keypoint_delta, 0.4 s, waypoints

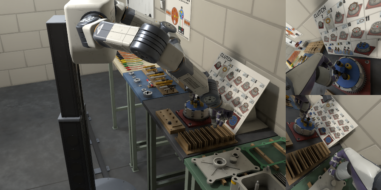R 291 725 1112, 0 100 0, 72 0 69, 10, tips 15 34 124, 23 59 125, 6 59 126, -10 40 66, -21 39 59. L 236 768 1437, 0 100 -2, -45 -1 -89, 6, tips 15 -31 124, 16 -62 126, 7 -43 74, -10 -40 66, -21 -39 59. Base. Camera 1746, -1 46 89, 100 2 0

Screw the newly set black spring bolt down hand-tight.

R500500500t501500500r500500500l501500499 L500502500506500506492500498t500493500i500503500m500500500l500500500
